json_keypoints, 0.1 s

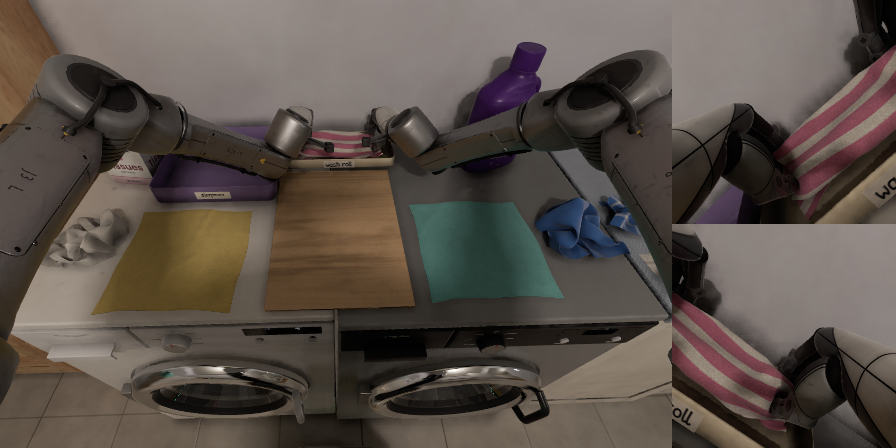R 879 -102 33, 37 12 -92, 92 10 39, 15, tips 16 34 135, 25 65 136, 7 65 135, -11 65 131. L 881 89 34, 40 11 -91, -92 10 -39, 16, tips 16 -33 135, 25 -65 135, 6 -65 136, -11 -65 131. Base. Head 0 49. Camera 136 0 551, 65 0 -76, 0 -100 0
{"right": {"points": [834.4, -116.1, 143.7, 863.3, -103.9, 26.6, 895.2, -100.4, 40.0], "thumb": [15.7, 33.8, 134.6], "index": [25.2, 64.6, 135.5], "middle": [6.6, 65.0, 135.3], "ring": [-11.3, 65.2, 131.4]}, "left": {"points": [832.6, 76.0, 142.8, 864.1, 91.1, 26.6, 896.9, 87.4, 40.5], "thumb": [15.6, -32.9, 134.8], "index": [24.7, -64.8, 135.2], "middle": [6.0, -65.0, 135.6], "ring": [-11.2, -65.3, 131.2]}, "base": [0.0, 0.0, 0.000], "head": [0.000, 0.851]}

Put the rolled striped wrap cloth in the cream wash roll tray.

{"right": {"points": [834.5, -116.1, 143.6, 864.4, -103.8, 26.9, 894.5, -100.5, 39.5], "thumb": [16.7, 36.1, 134.5], "index": [24.6, 63.9, 135.4], "middle": [6.6, 64.4, 135.6]}, "left": {"points": [832.8, 76.1, 142.6, 864.6, 91.2, 26.5, 896.8, 87.5, 40.2], "thumb": [15.6, -33.9, 134.8], "index": [24.8, -64.5, 134.9], "middle": [6.0, -64.9, 135.6], "ring": [-11.2, -65.4, 131.2]}}
